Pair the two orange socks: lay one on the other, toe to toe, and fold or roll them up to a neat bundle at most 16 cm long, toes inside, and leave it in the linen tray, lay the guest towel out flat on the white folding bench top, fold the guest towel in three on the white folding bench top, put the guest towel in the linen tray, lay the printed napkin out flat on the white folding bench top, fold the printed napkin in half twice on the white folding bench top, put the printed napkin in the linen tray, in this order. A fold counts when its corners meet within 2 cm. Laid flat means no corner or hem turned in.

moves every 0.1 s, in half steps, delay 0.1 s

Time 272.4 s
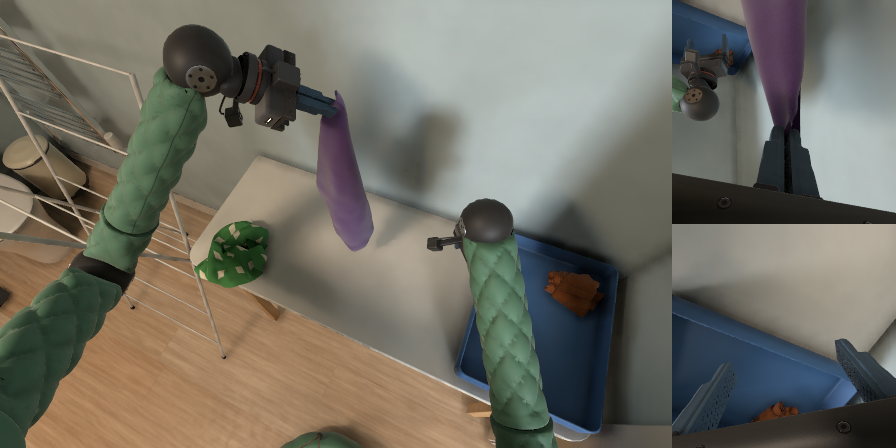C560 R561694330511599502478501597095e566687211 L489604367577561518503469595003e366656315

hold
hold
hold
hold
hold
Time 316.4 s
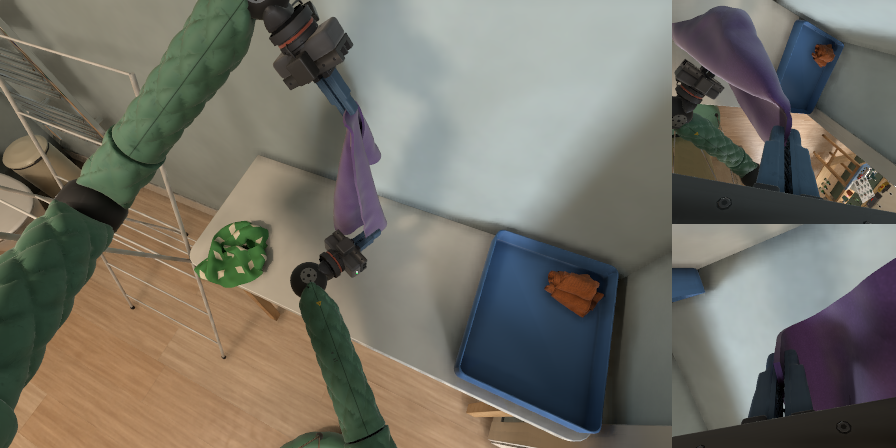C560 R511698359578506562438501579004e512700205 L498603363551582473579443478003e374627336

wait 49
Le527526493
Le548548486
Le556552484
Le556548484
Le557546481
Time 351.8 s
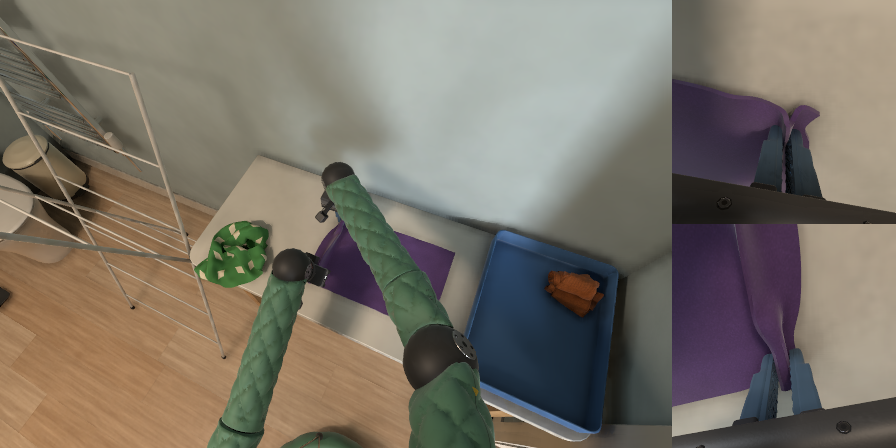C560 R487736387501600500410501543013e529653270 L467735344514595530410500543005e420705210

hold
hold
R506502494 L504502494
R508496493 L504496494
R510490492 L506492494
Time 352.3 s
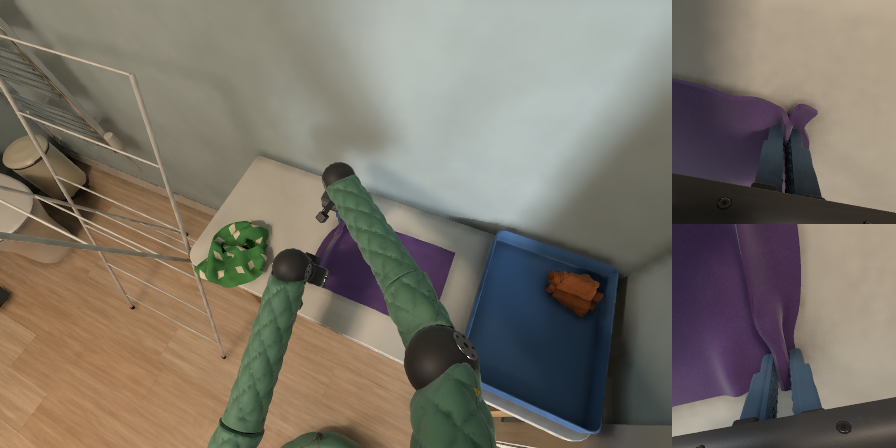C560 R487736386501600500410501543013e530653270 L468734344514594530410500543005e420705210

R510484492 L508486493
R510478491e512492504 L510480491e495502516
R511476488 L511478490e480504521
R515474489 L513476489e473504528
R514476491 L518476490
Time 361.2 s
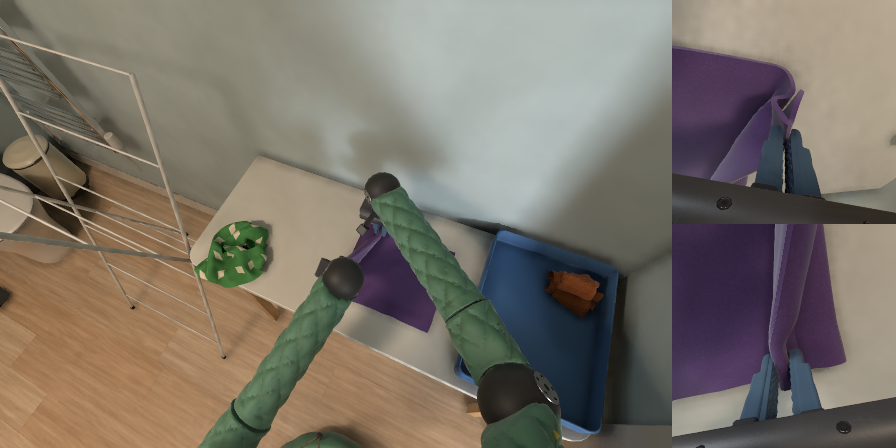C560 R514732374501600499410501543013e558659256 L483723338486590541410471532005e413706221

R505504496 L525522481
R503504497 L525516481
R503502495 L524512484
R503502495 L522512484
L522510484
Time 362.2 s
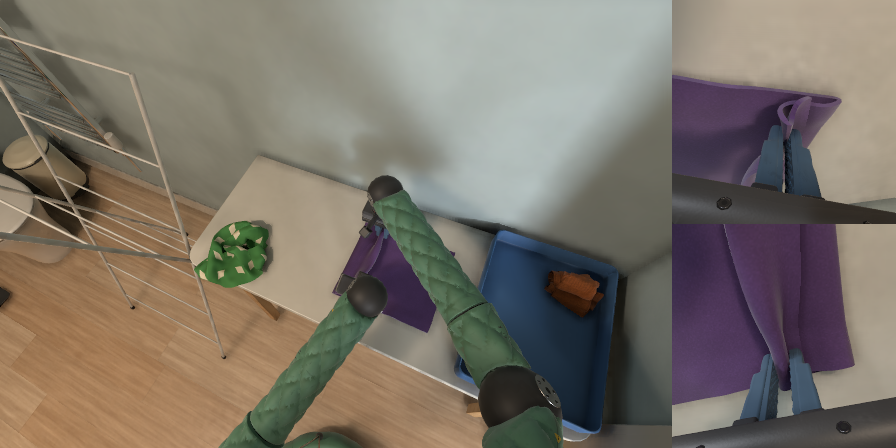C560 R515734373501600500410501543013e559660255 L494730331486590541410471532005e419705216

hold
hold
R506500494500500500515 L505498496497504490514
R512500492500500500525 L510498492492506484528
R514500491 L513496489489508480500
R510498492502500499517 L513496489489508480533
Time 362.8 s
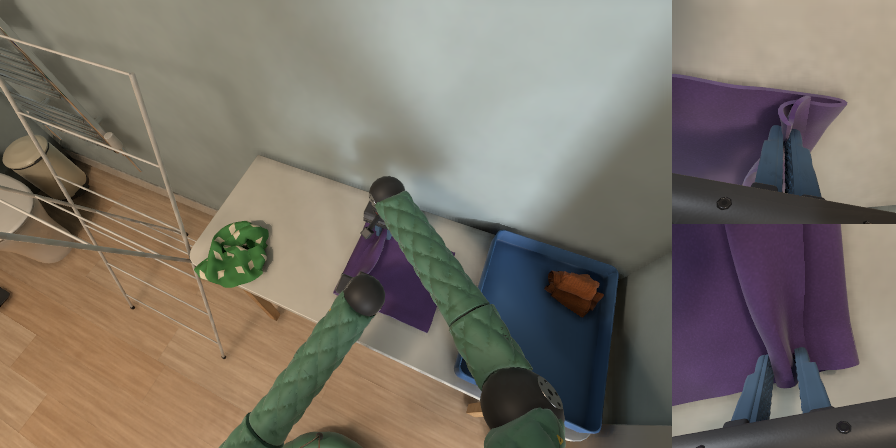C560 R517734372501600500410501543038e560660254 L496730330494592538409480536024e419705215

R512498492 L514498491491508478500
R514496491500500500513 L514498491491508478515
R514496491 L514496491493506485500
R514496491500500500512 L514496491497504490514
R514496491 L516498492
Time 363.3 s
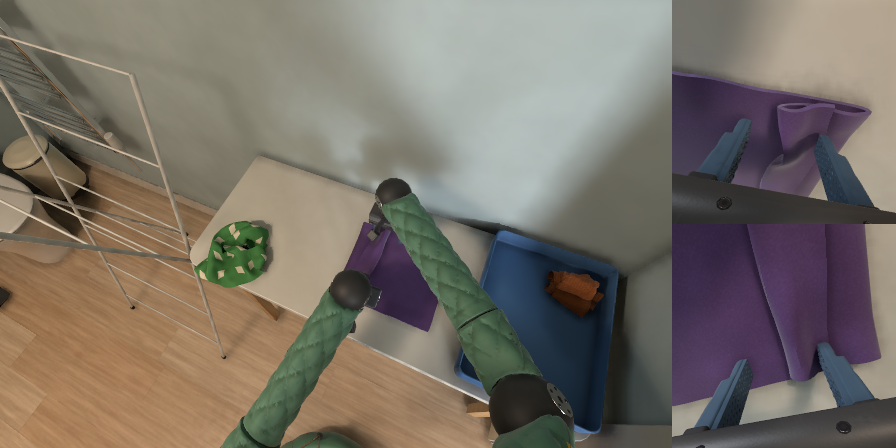C560 R521734370501600500410500543073e563661251 L500730328512595530410498543072e419705213

R512498492 L515498493499500498500
R507498496 L509496495
hold
R499496498499500498500 L499498498
hold
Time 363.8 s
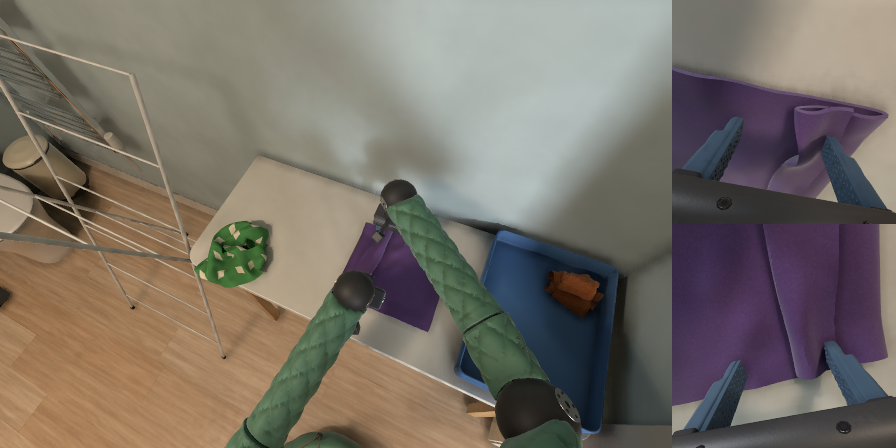C560 R523734370500600500410500543075e564661251 L502730327513595530410499543075e420705212

hold
L495504497
R497498497 L492508496
L492508496
R499498498 L494506496
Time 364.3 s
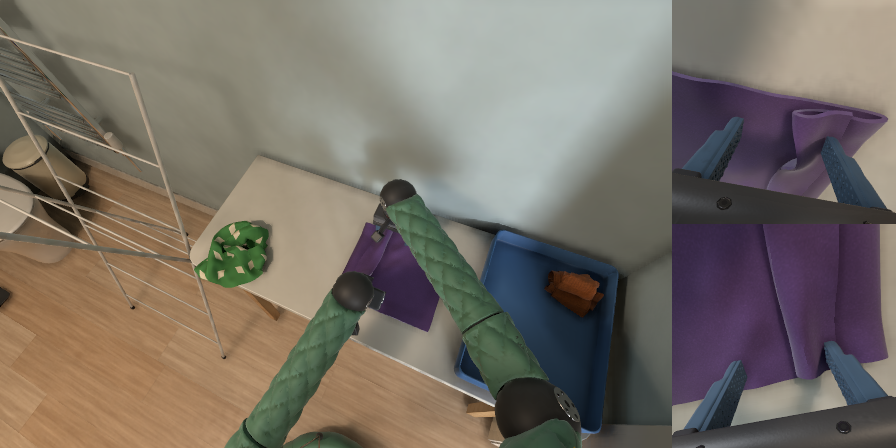C560 R523734369501600500410501543075e564661251 L501731327513594530410499543075e419705212

R501498497 L501504496
R504498494 L505502496
R511498490 L510498492
R517496488 L515496489
R521496487 L521498487
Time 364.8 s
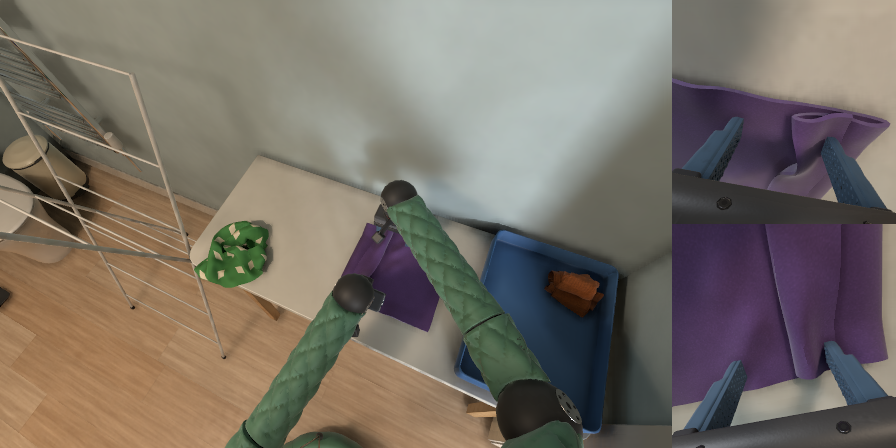C560 R524734368501600500410501543075e566661249 L503732326513594530410499543075e420705211

R523498488 L525500486e513500513
R523498488 L527498485e497502528
R522498489 L527498487e485502539
R522498489 L523498488
R520496489 L521498487
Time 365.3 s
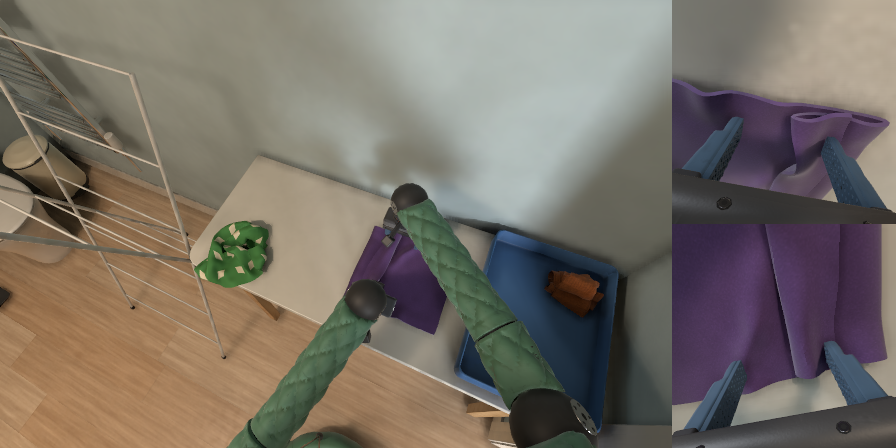C560 R530734366501600500410501543075e570662246 L509732323513594530410499543075e419705215

R519496487 L523496486
R519498487e511494501 L521496487
R519498487 L519500487
R520496489 L517502488
R516498491 L519498487
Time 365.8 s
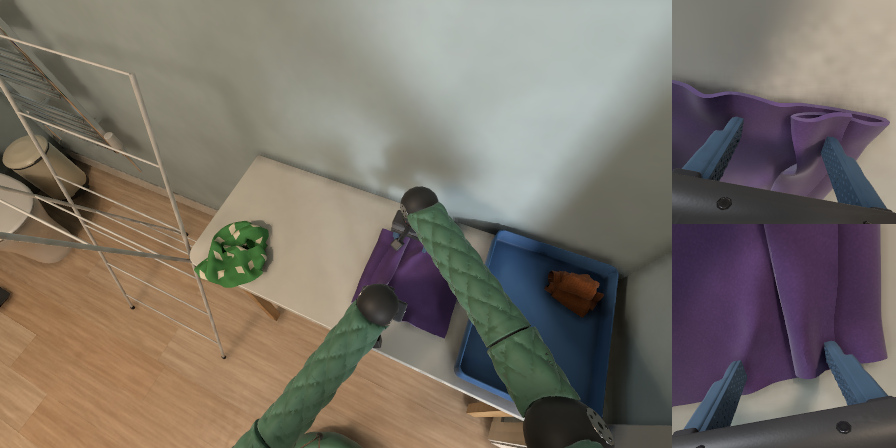C560 R536733363501600500410501543075e575661243 L515733320513595530410499543075e423705213

R516500491 L521496487e514498512
R518500490 L522498489e507498521
R518498490 L520498489e502500527
R508498493
L501498497
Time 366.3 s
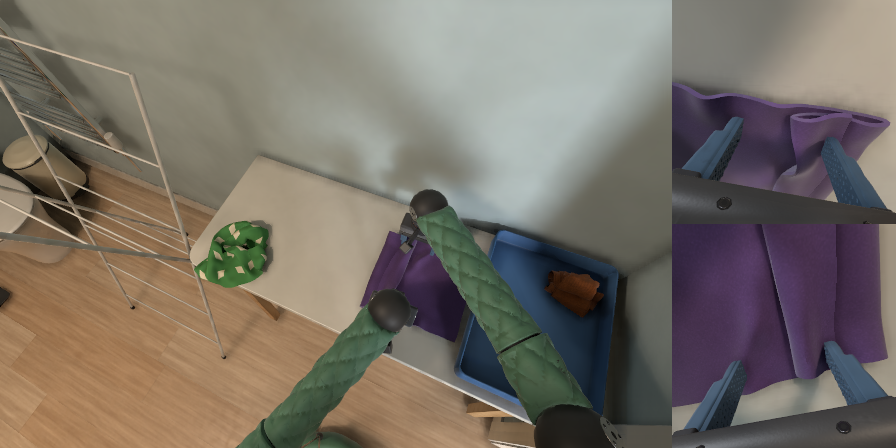C560 R541734361501600500410501543075e578662241 L521732317513594530410499543075e423705215

hold
hold
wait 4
R497488499 L496490499
R497480499 L496480499
R496478501 L494478502
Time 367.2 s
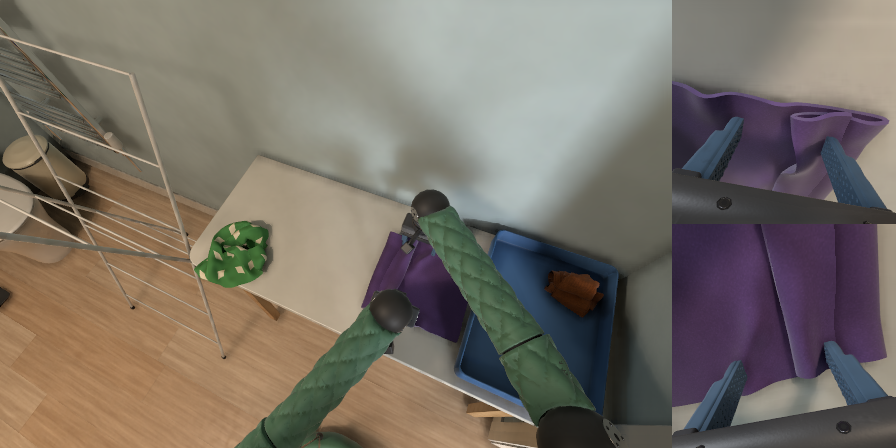C560 R541732361501600500410501543075e578661241 L521731317513595530410499543075e423705215

R494482502500500500487 L494480502499500498486
R488490502499500496500 L489488504495502497500
R478494505498500492474 L482494508490502495472
R466496511495500491500 L473498515489502493500
R459494516495500491486 L464498520489504493485
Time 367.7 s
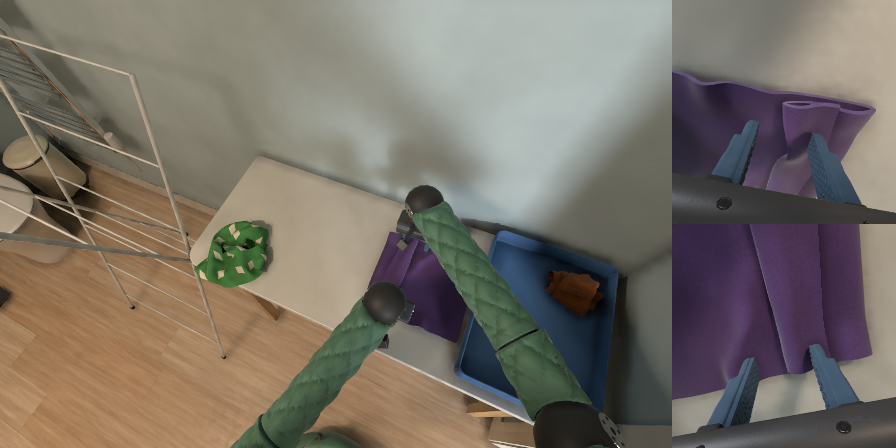C560 R537730362505600498410505543049e575660244 L517728319517596524410504544047e423705217

R454496515497500490500 L460498519489504493500
R458498512497500490487 L461498517487504492487
R469496508495500491500 L473498513487502492500
R480494504495500491500 L482498510489502493500
R492498501 L490502503
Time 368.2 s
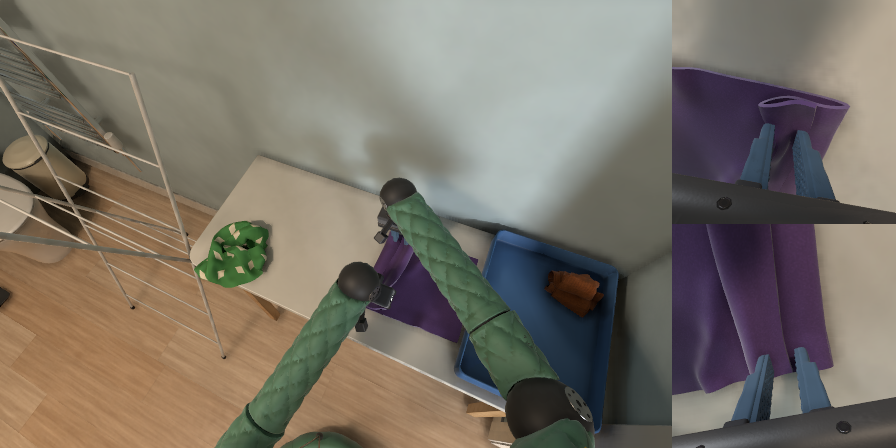C560 R528730366513599494411515543022e567659252 L509729324524596513412516545019e420705220

R497502499 L497506499
R501508497 L499510498
R499512498 L499512498
R499518498 L497516499500500500497
R497518499 L497520499500500500509
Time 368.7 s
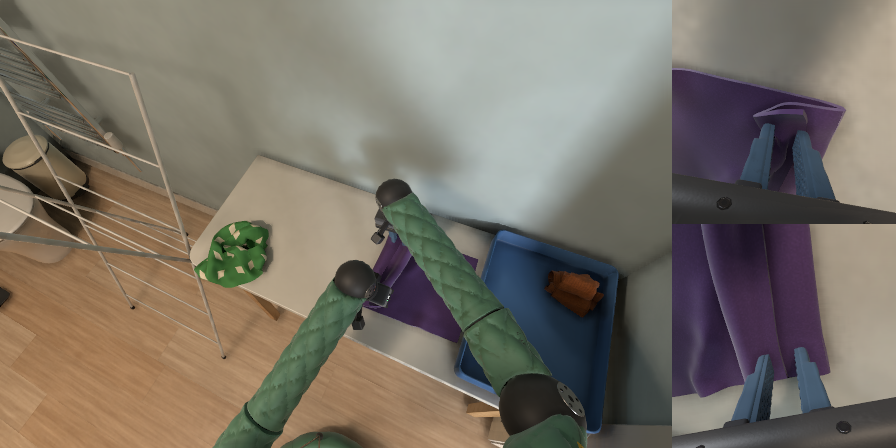C560 R527733366514599494411515543022e565659252 L509732324524596513412516546019e419706220

hold
R499502498 L499504498
L500506500
hold
hold
hold
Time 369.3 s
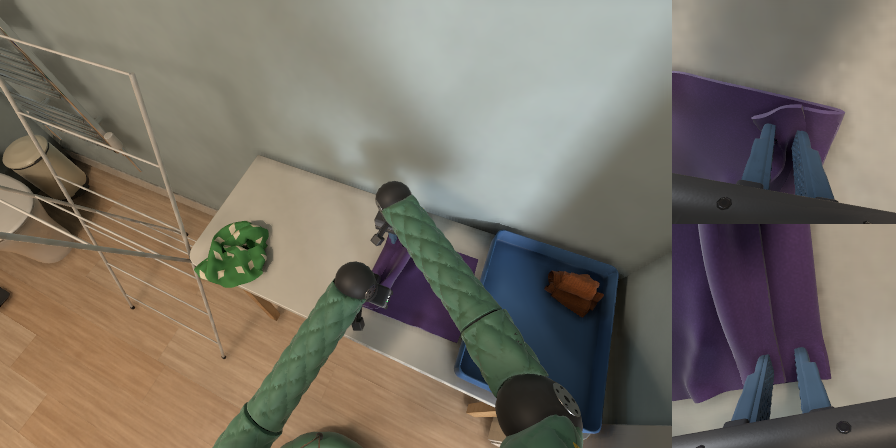C560 R527734366514599494411515542022e565660252 L509733324524596513412516545018e419706220

L499496498
L499488498
L499482498
R499500496 L499476498
L496476499
L492476502
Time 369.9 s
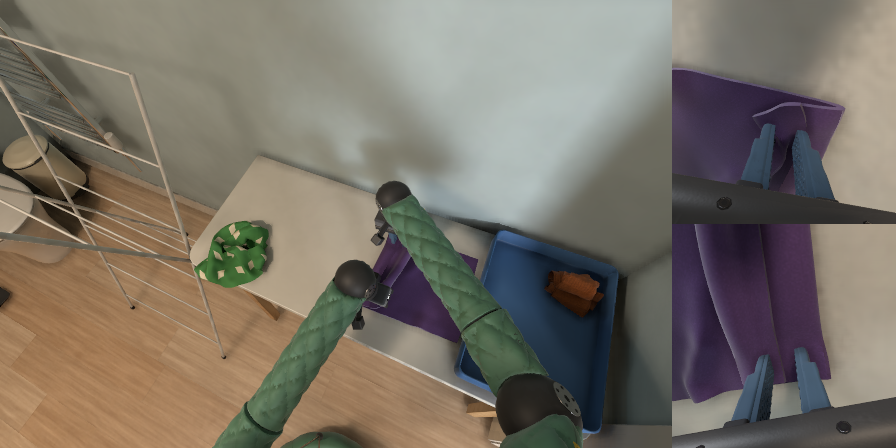C560 R527734366514599494411515542022e565660252 L509730324524596513412516545018e419706220

L487476504
L485476505
hold
L496494501
hold
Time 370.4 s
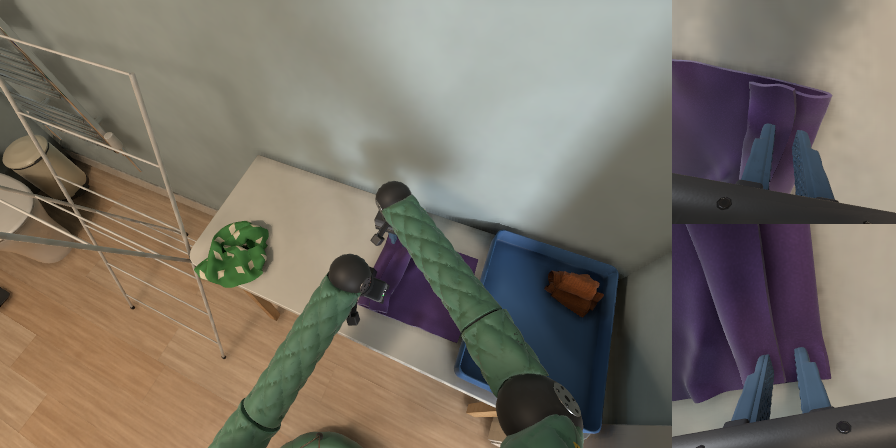C560 R527734366514599494411515542022e565660252 L506725325524596513412516546018e419706222

L499496498
hold
hold
hold
L501496497
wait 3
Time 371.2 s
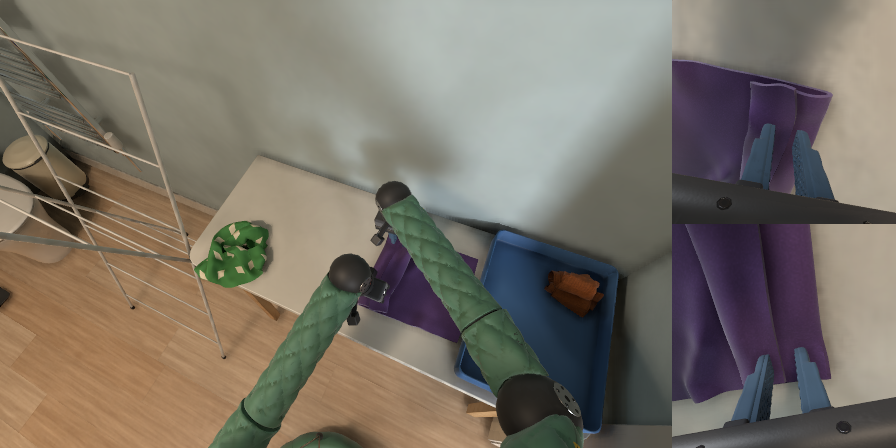C560 R527734366514599494411515542022e565660252 L506725325524596513412516545018e419706221

L496510499
L493522498
L491526499
L495522497
L497520499
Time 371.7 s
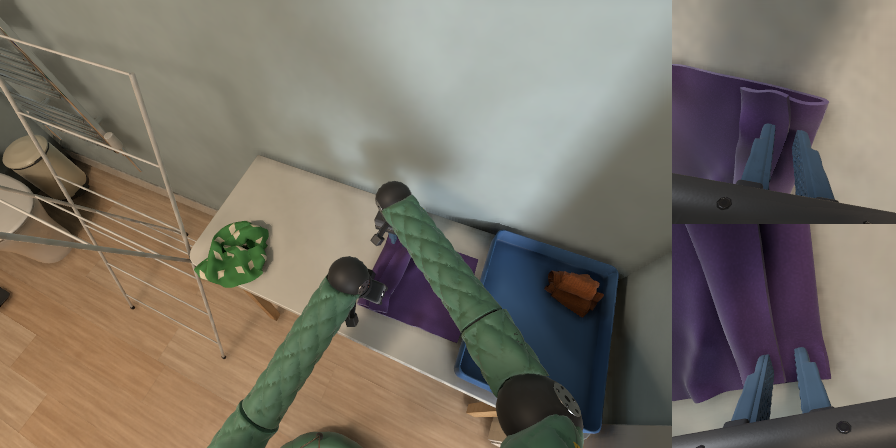C560 R527734366514599494411515542022e565660252 L505730325524596513412516545018e417706220

L499516498
L499512498
L499510498
hold
L500502500
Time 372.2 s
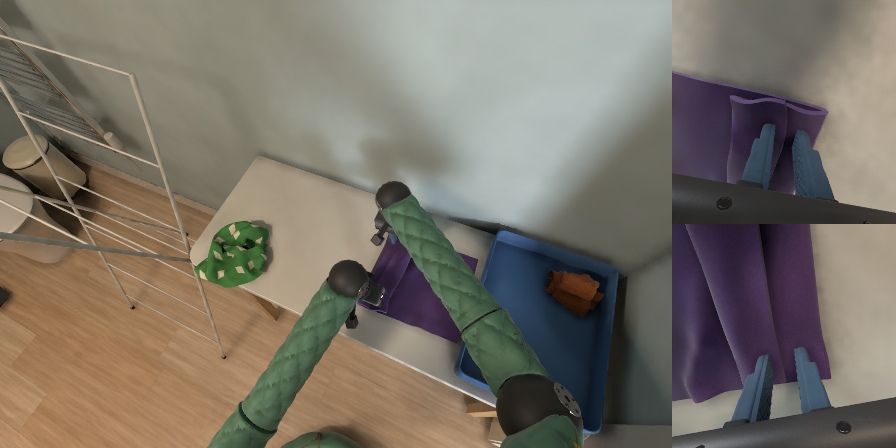C560 R527734366514599494411515542022e565660252 L505733325524596513412516545018e416706220

hold
hold
R496502499501500504508e496494508 L498500501502500506508
R494502500502500506515 L494500502505498509516
R492500502504500507500 L492500502505498509500
R490500501504500505515 L492500501504498505508
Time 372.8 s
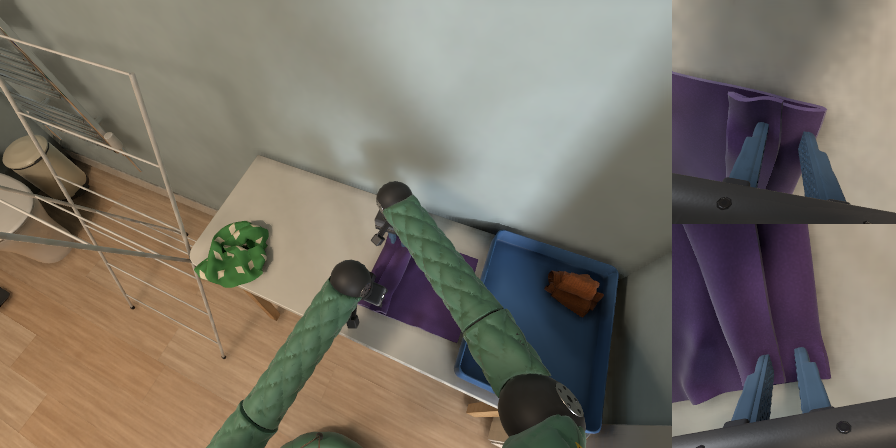C560 R527734366511599495410512543036e566660252 L505733326520597515412512545034e416706221

R490502501502500506500 L490500501502498506500
R488502502501500504508 L490500501502498506507
R490500501501500504500 L490498503
R492498501501500504507 L490498503501500504507
R492498501 L490498503
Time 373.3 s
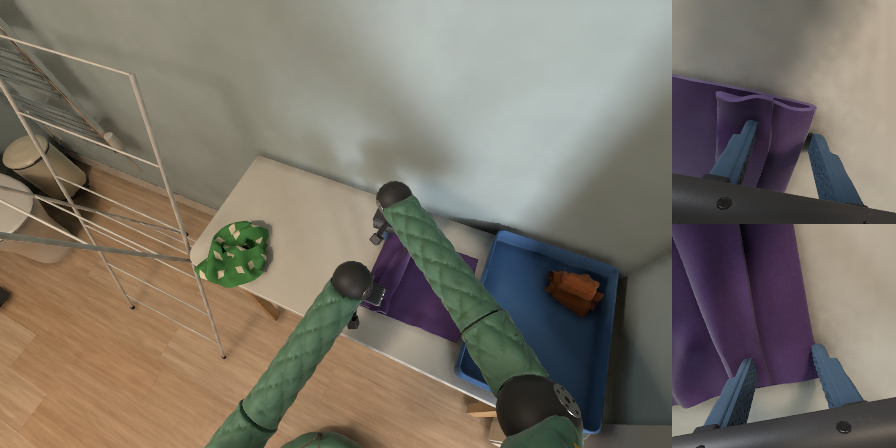C560 R524734367508600497410508543059e565660252 L503734327516597516411508544056e415706222

R490500501503500503508 L490498503503500501508
R490500501 L490500503503500501500
R492500501501500502507 L490500501501500502507
R490500501501500502500 L490498501501500502500
R490500501501500502507 L490498501501500502507
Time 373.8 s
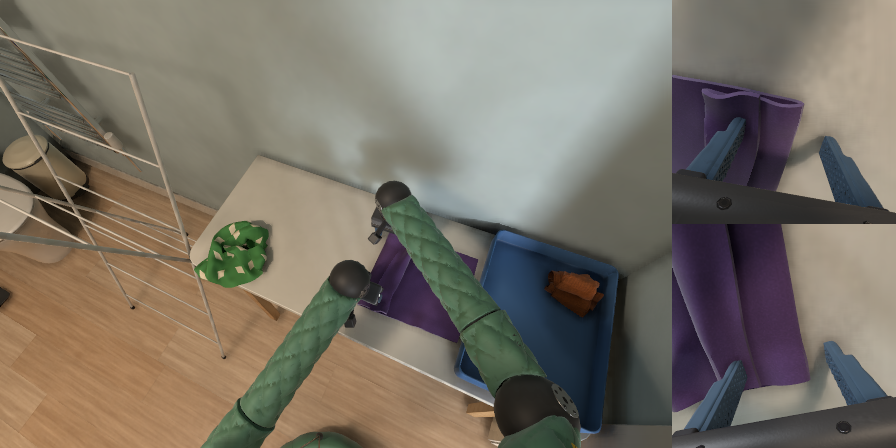C560 R522734368506600498410506543075e564660252 L500734328515597517410506544072e414706222

R490500501 L490498501
R490500501501500502508 L492498501501498502508
R490498501 L492500502
R492498501501500502507 L492500502503500501507
R494498502 L493500504
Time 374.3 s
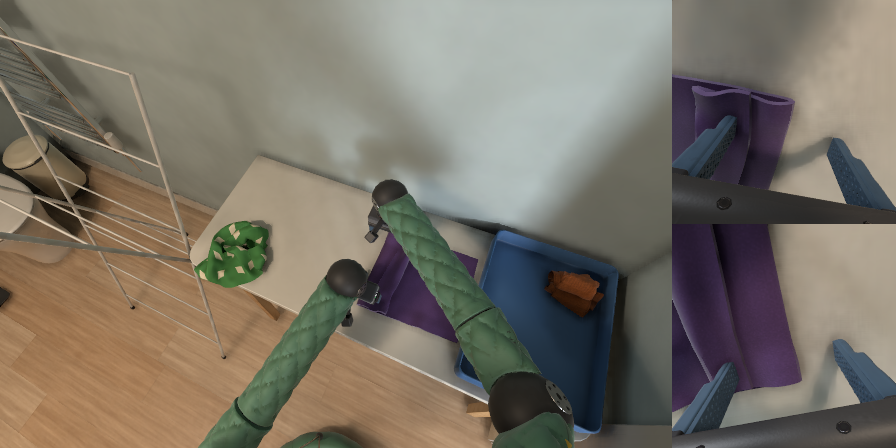C560 R520734369505600498410506543097e562660253 L498734329514597518410505543094e413706222

R494500502503500501508 L493500504501500502508
R490498501 L491498505
R490498501501500502500 L490498503
hold
hold
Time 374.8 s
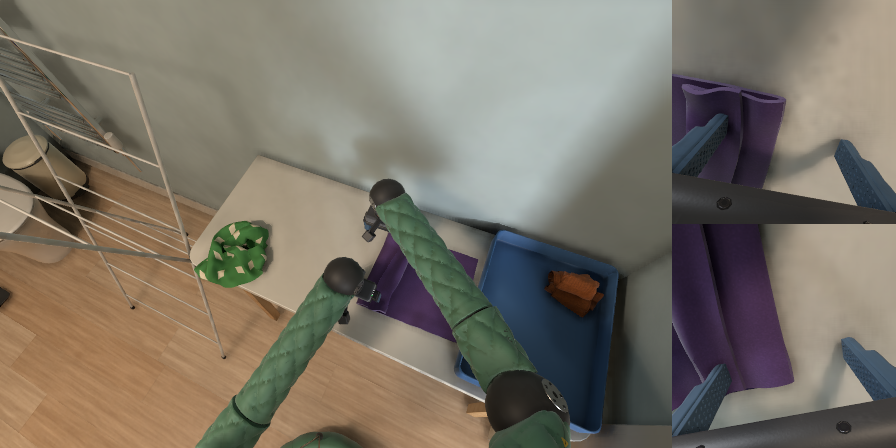C560 R518734370505600498410505543106e561660254 L496734330513597518410504544102e412706223

hold
R499480498 L500482500
R500464500 L500466500
R501462502 L500462500
R502474499500500500479 L499470498500500500479
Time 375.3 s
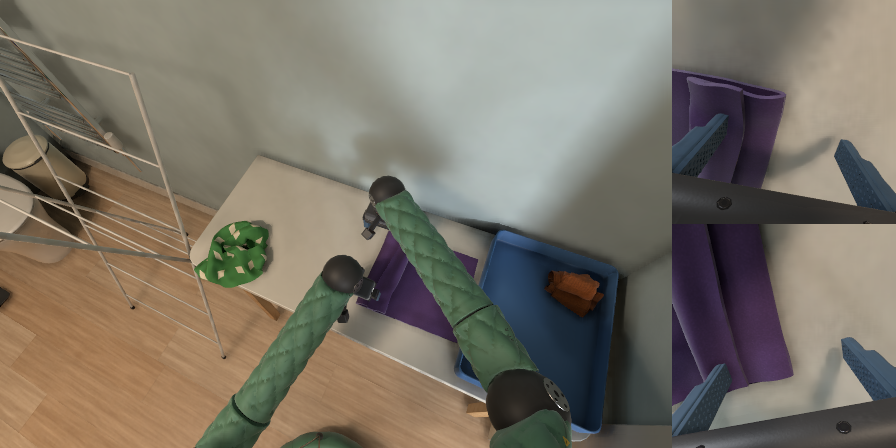C560 R518730371504600498410505543106e562659254 L496730330513597518410504544102e413706224

R503482497499500496500 L504482494499502496500
R506490494497500490460 L508490493497502490460
R512494492494500489460 L514496491494502487473
R518494490494500489460 L518496490494504487474
R521496487494500489477 L522496489494504487500
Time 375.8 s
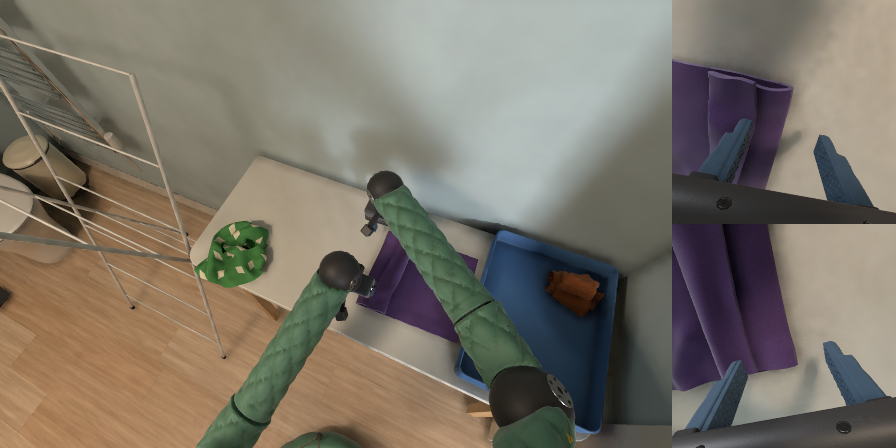C560 R520727370510599495410511542066e563658255 L498727329520597514411512545050e414706223

R525498486494500487462 L525494487494502487479
R530496484494500487500 L530496484494502487500
R533494485496500489500e507484508 L530498482496504487500
R522496489 L518498486
R509494495499500498500
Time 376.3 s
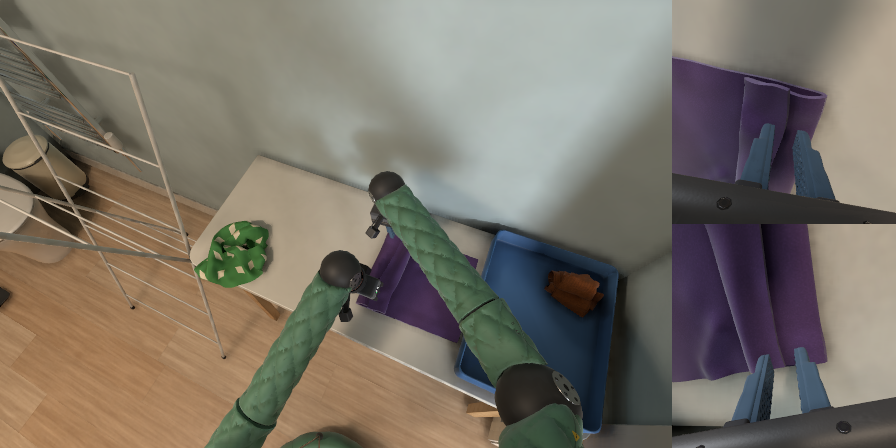C560 R528727367521597491412522542022e566655255 L505726326531595509415524547019e418705220

hold
hold
R497498499
hold
R497498499
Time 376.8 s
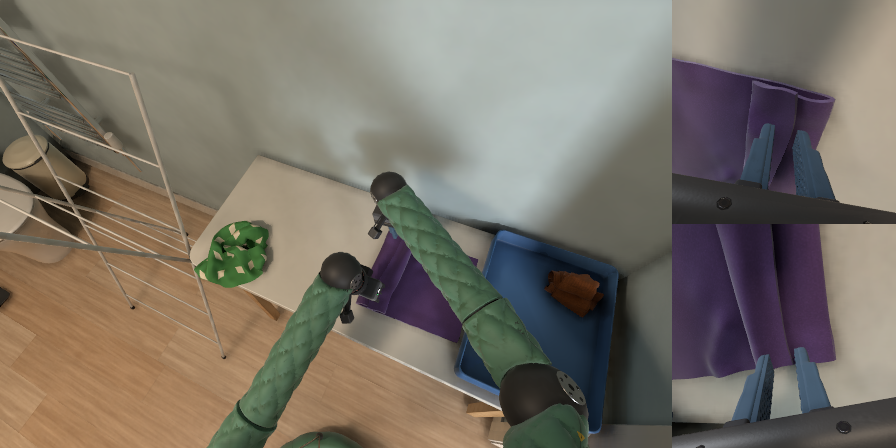C560 R528727366521597491412523542022e565655255 L506726325532594509415524547019e418705220

hold
hold
hold
R499508498 L500508500
R499520496 L500520500
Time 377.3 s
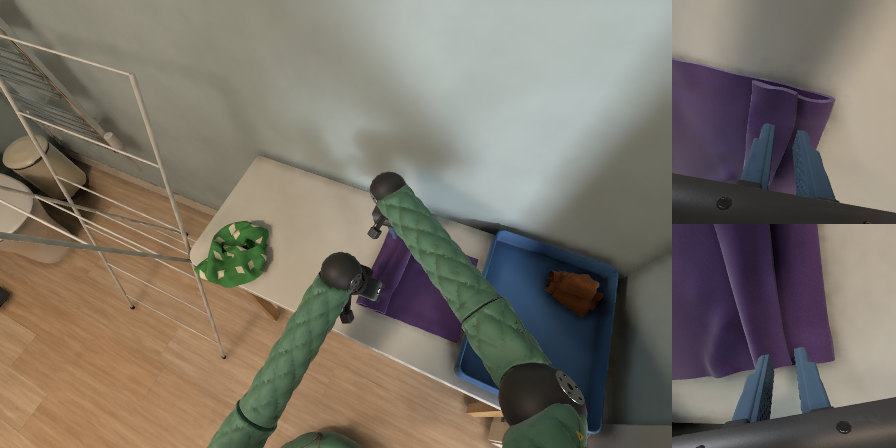C560 R528728367521597491412523542022e565656256 L506727326532594509415524547019e417705220

R498522494 L497522499
R501518496 L497518497
R501514496 L499514498
R501512496 L501514497
R499510498 L499510498
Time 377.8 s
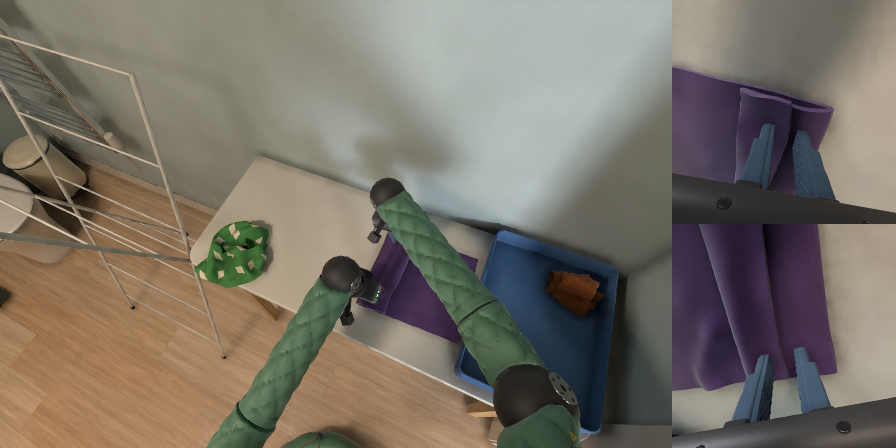C560 R528733366521597491412523542022e563657255 L505733326532594509415524547019e416705219

R499506498 L499508498
R499504498
hold
hold
R497502499501500504508 L496502499502498506507
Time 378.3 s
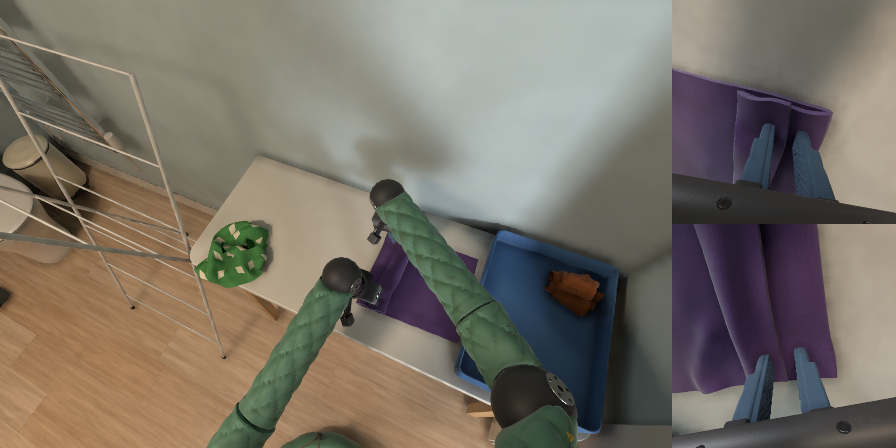C560 R528734366521597491412523542021e563657255 L505733326532594509415524547019e416705219

R494502500505500509515 L492502502504496511514
R492502501505500509500 L490502503504496511500
R489502499502500508508 L490502501505498509508
R488502502502500508500 L490502501504498507500
R488504502502500506508 L490504501502498508508
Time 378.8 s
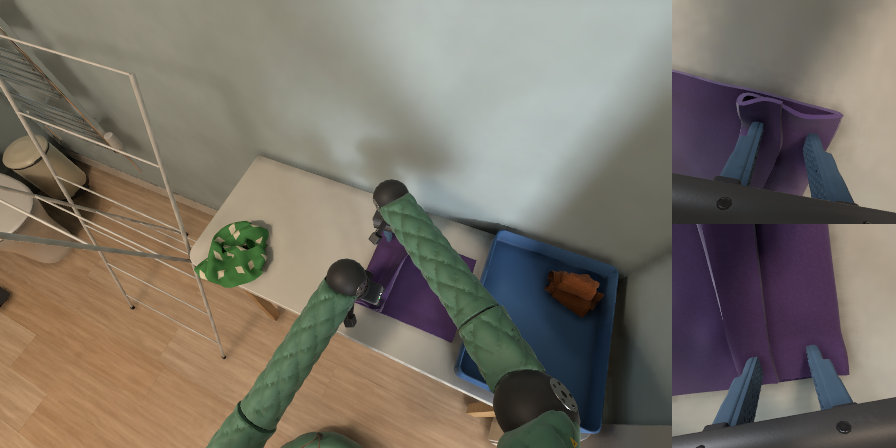C560 R526734367514599494411515542043e563659253 L504733326523596514412515545039e416706220

R490502503504500505500 L490504501
R490504503 L490504501501500504500
R494502500501500502500 L492502501501500504500
hold
hold
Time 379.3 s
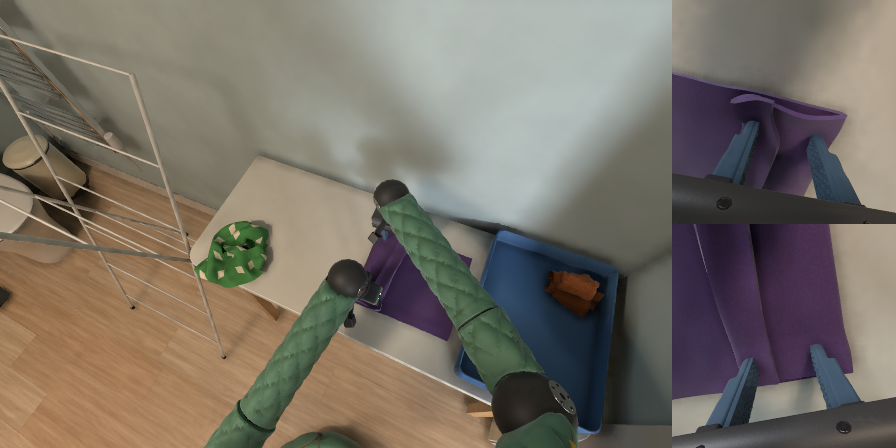C560 R524734368511599495410512542050e563659253 L502733327520597515411511545047e415706221

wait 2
R496502499500500500507 L494502500501500502508
R492502502501500502515 L492502502501498502515
R490502503 L490502503501498504500
R490502501503500501520 L488502502501500504516
R490502501503500501500 L488502502
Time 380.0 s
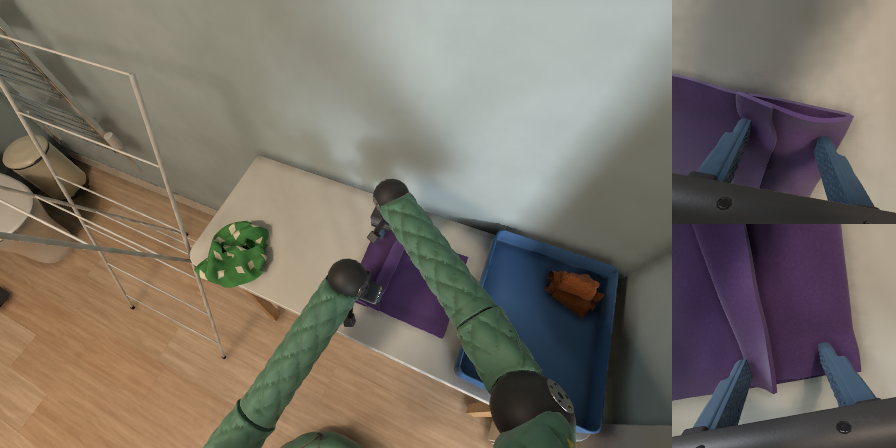C560 R523734369509600496410510542071e562659253 L501733327518597516411509545068e415706222

R492502501501500502508 L488502502501500502507
R490502501 L490502501
R490502501500500500507 L490502501501498502508
R490500501 L490502503
R492502501500500500508 L492500502500500500507
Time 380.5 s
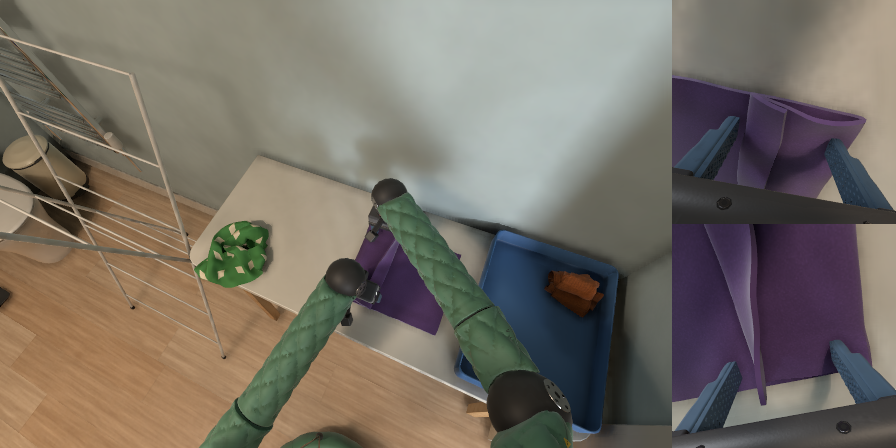C560 R521734369508600497410508542085e561660254 L499733328516597516411507544083e414706222

R490502501 L492500502500500500500
R489502499500500500507 L490502501500500500507
R487502500 L490502501
R490502501500500500508 L492502501500500500508
R490502501 L492502502
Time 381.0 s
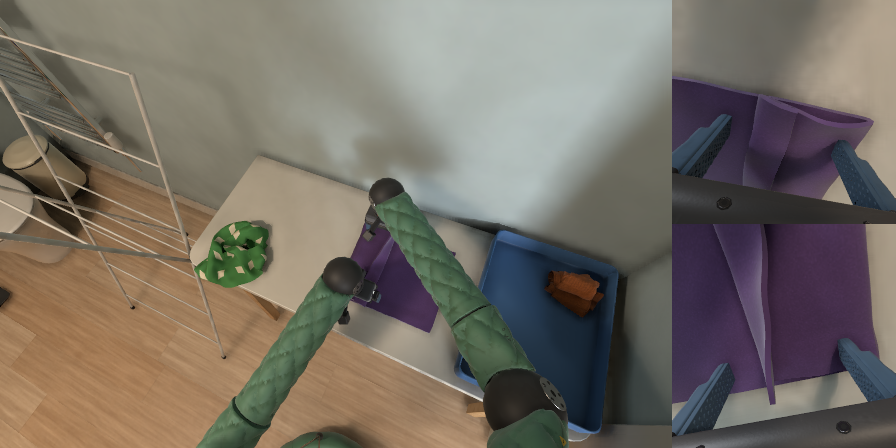C560 R519734370506600498410507542107e560660254 L497733329515597517411506544104e412706223

R492504501 L492502502500500500500
L494502502
hold
R497502497
hold
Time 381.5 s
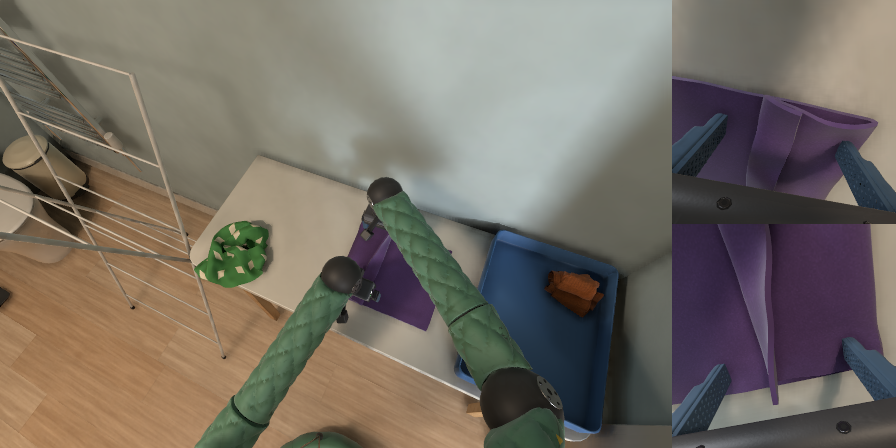C560 R518734371506600498410506542107e559660255 L496733330515597517411506544104e412706223

R499502496500500500503
R499496496501500502503e501494508
R498488494501500504500
R499486492502500506497
R503486489504500505487 L497502497
